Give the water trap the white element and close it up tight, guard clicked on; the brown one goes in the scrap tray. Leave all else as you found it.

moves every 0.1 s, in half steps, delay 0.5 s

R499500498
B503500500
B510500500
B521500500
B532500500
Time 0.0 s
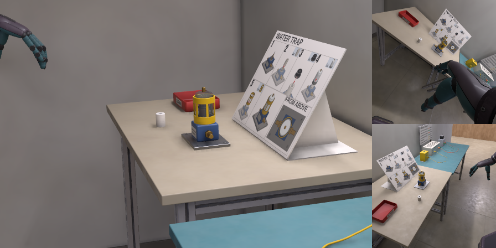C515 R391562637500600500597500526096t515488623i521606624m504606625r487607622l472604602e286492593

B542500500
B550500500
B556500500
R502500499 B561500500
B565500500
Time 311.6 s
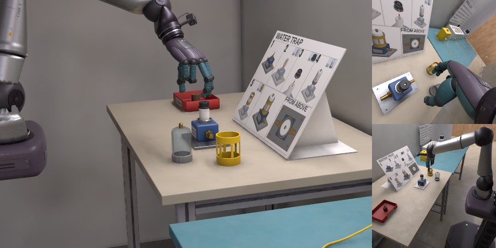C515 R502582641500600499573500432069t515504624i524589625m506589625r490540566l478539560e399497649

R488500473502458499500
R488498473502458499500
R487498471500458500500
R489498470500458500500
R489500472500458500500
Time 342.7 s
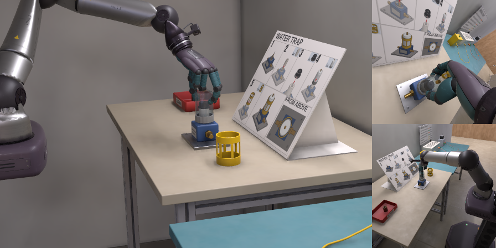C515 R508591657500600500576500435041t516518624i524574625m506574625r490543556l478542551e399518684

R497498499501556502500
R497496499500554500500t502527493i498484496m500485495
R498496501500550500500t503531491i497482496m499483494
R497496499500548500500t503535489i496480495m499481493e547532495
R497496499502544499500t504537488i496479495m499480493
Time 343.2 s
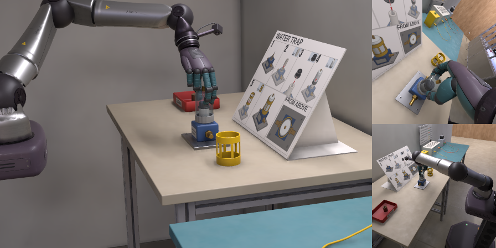C515 R508591657500600500535499406041t515518624i524574625m506575626r490543556l478542551e407533694

R497496499502542499500i497478494
R497498499503538501500m500480493
R497498499501536502500t503536488
R497498499501530502500
R497498499500520500500
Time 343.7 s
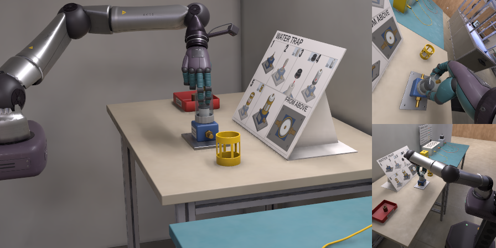C515 R508591657500600499495499400041t515519624i524575625m506575625r490543556l478542551e417541694

hold
hold
hold
Rt501525494i497486497m500487496
Rt500506499i499497499m500497499
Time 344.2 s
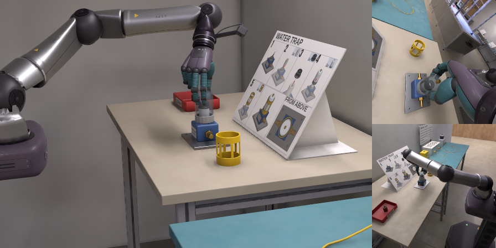C515 R508591657500600499467499406041t516519624i525575625m506575625r490543556l478542551e426545691

Rt500498500i500502500m500501500
Rt500496500i500503500m500503500
Rt500493500i500506500m500506500r500499501l500500501
R499498498t499488500i499511500m500512500r500498504l500499504
Rt499492500m500508500r500499503l501497504
Rt499497500i499504500m500504500r500498506l500499504
Ri500499500r500499504
Ri500498500r500500504l500500502
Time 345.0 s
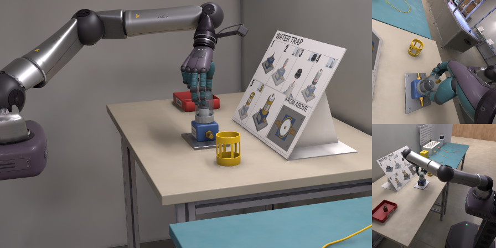C515 R508591657500600499465499406046t516516624i525577625m506577626r490543556l478542551e427545691

Rr500501503
Rr500500502l500500502
Rr500500502l500500502
Rr500499501
Rr500499501
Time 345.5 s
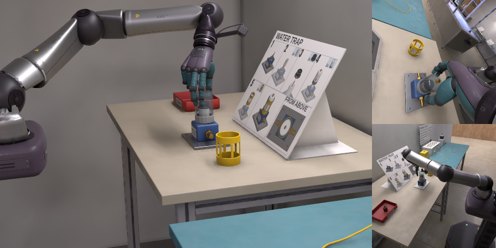C515 R508591657500600499465499406064t515508624i524587626m506586626r490541562l478540555e427545691

Rr500499501l501500501
hold
hold
Rl500499501
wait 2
R499498498500480500500
R499498498502460499500
R497498499502444499500e444480521
R497498497500434500500
R499498496500426500500
R499498496500420500500
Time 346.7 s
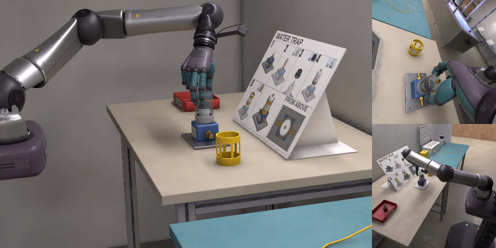C515 R508591657500600499465499406063t515508624i524586626m506586626r490540566l479539560e427545691

R499498496499412498500
R497498497499406498500
R497498499499400498500e435416458
R497500499500396500500
R499500496500392500500
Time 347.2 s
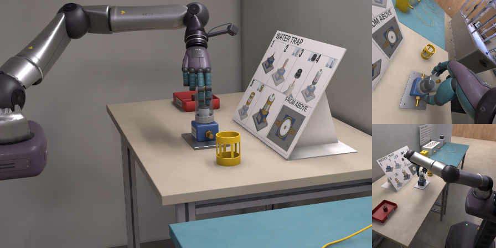C515 R508591657500600500507500400063t515508624i524586626m506586626r490540566l478539560e415539694

R498500494502390499500
R499500496501396497500
R497498499501404497500
R498496501501410497500
R497492499501414497500
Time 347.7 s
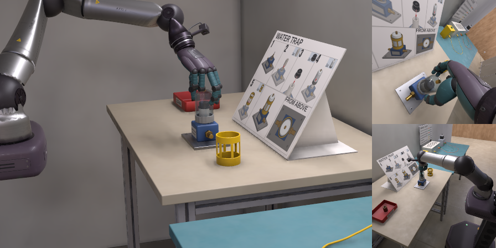C515 R508591657499600500572501431063t515508624i524586626m506586626r490540566l478539560e401522687

R499492498503416497500
R499492498504412499500e541490416
R500492500504404499500
R500494500504394499500
R500496500504388499500
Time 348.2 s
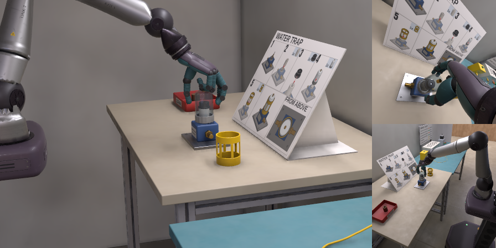C515 R508592657498600499600502502063t515508624i524586626m506586626r490540566l478539560e402500655

R499496498504386500500
R499496498503388501500
R499496496503390501500
R499498496503394501500e585552494
R499498496501400502500
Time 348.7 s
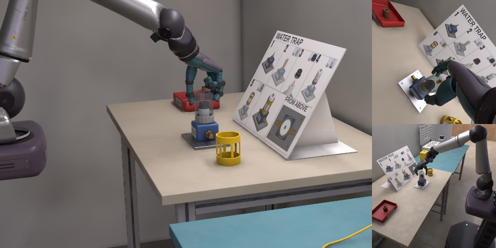C515 R508592657500600499574501567063t515508624i524586626m506586626r490540566l478539560e412498636

R499498496501406502500
R499498496501412502500
R499498496501420502500
R497498499501428502500
R497498499499436503500
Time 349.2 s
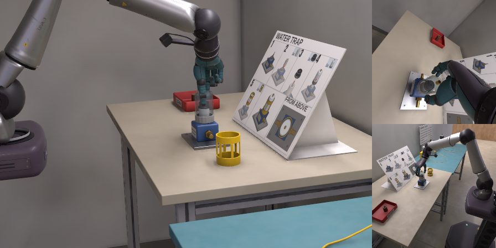C515 R508591657501600499497501600063t515508624i524586626m506586626r490540566l478539560e430506630

R497500499499446503500
R497500499501464502500
R497500499500484500500
hold
hold
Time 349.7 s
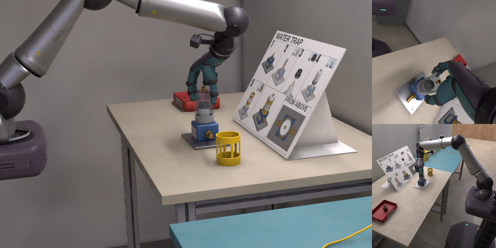C515 R508591657501600500436500577063t515508624i524586626m506586626r490540566l478539560e444517631

hold
Rt500505500i500495500m500495500
hold
Rt500505500i500495500m500495500
Rt500504500i500495500m500494500
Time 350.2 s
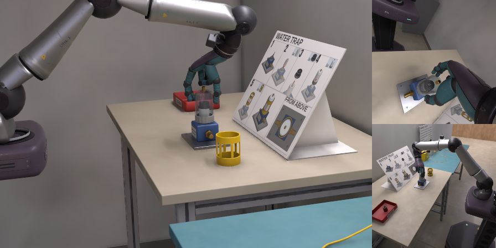C515 R508591657500600500418500558063t515508624i524586626m506586626r490540566l478539560e448521633

Rt500504500i500495500m500494500
Rt500504500i500495500m500494500
Rt500499500i500495500m500494500
Ri500494500m500494500
Ri500494500m500499499
Rt500510499i499496499m500495498r500500499l500500499
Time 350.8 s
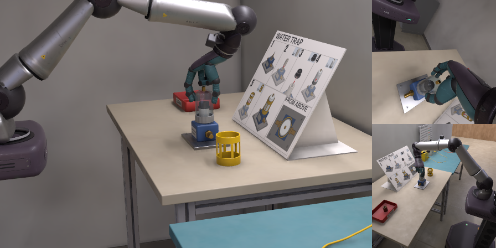C515 R508591657500600500418500558052t515513624i524580626m506580626r490540566l478539560e448521633

Rt501526495i498490497m500489495r500500497l501501498
Rt503538489i498483495m500482493l501500497
Rt503538488i498481495m500481493r500500497l501501497
Rt503538488i498480495m499480493r500500497
Rr500500497l501500498
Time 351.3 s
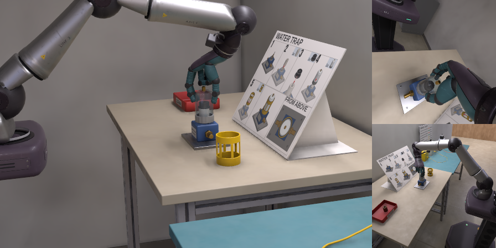C515 R507591657500600500418500558046t515513624i524573626m506574626r490540566l478539560e447521633

Rr500500497l500500498
Rt502530492i498484496m500484495r500500497l500500498
Rt501527494i498486497m500485496l500500498
R499498498500502500500r500501497l500501498
R499498498500512500500l500501498
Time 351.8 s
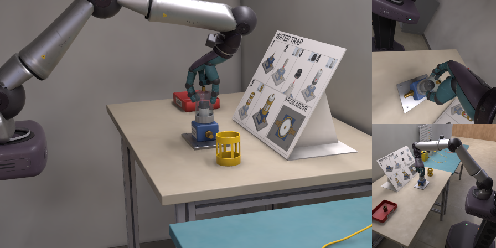C515 R508591657500600500419500558041t516517624i524573625m506573625r490540562l479540556e448521633

R499498498500524500500
R499498498500532500500t502529493i498485497m500484495r499501499l500501499
R497498499500538500500t503533491i498483496m500482494l500501499e482480496
R497498499500540500500t503531492i498484496m500483494r499501499
R499500498500544500500t502527493i498486496m500485495r500502499
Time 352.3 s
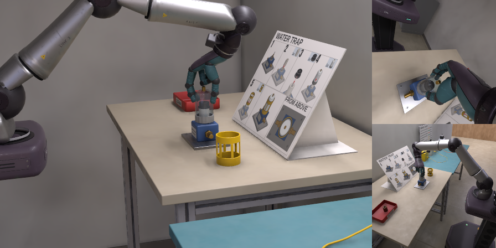C515 R508591657500600500419500559042t515516624i524573625m506573625r491540558l479540553e448521633

R499500498502546499500t503527493
R499498498501550497500
R499498498499552498500t503529493i498485497m499484495
R499498498500554500500t503528494i498486497m499485496
R499498498500556500500
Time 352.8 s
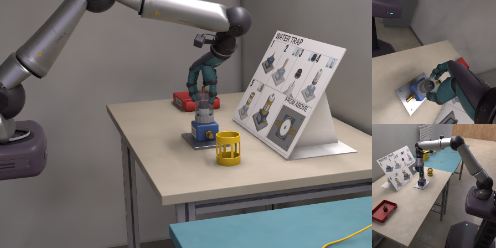C515 R508591657499600500437500578041t514516624i524572625m506573625r490541556l478542551e444518632

R499498496500560500500
R499498496500562500500t503529493i498485497m500484495
R499498496500564500500t504533491i498483496m500482494e452468509
R499498496499564498500t505536489i498481495m500480493
R499498496499566498500t505538488i498480494m499479492
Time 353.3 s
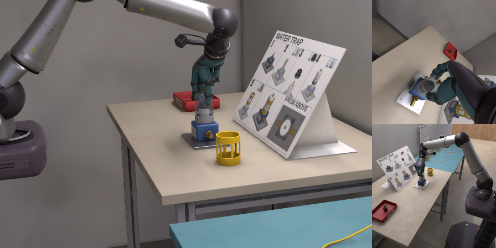C515 R508591657500600500472500596042t514516624i524573625m506573626r490543556l478542551e437511630

R499498496499568498500
R499500496500572500500
R499498496500572500500
R499498496500574500500
R497498497497574499500
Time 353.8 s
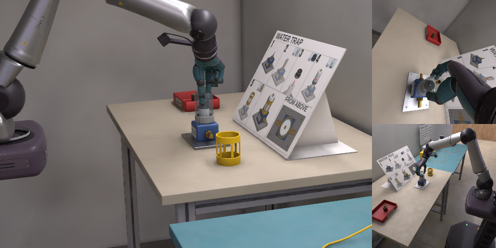C515 R508591657500600500521500598041t515517624i524573626m507574626r490543556l478542551e427504631

R497498497497574499500
R497500497497574499500
R497500497500576500500e459498556
R497500497500576500500
R497500497500576500500
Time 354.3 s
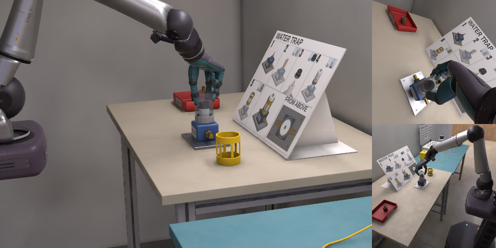C515 R508591657499600501570500572041t515517624i525573625m506574626r490543556l478542551e415498634

R497500497498576501500
R497500497498576501500
R497500497496574501500
R497500497498574501500e479574636
R497498499498574501500
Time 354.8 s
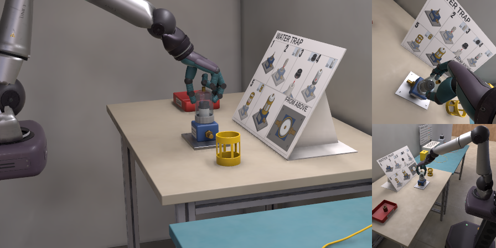C515 R508591657500600501598500521041t516517624i525573625m506574626r490543556l478542551e405497643

R497498499498572501500
R497498499498570501500
R496498500498568501500t501530492i497484496m500484495
R496498500498568501500t501527493i497485496m500485495
R496498500500566500500
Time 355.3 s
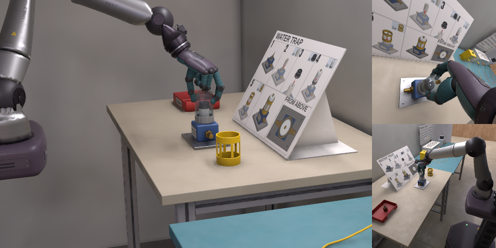C515 R508592657500600501593500464041t516517624i525573625m506573625r490543556l478542551e400506669

R497500499500564500500t502530492i498483496m500483495
R497500499500560500500t502534490i498481495m500481494
R498500501501558502500t502537488i498479494m499479493
R498500501501556502500t502534490i497481495m499481494
R497500499501554502500t503537488i497479494m499479492
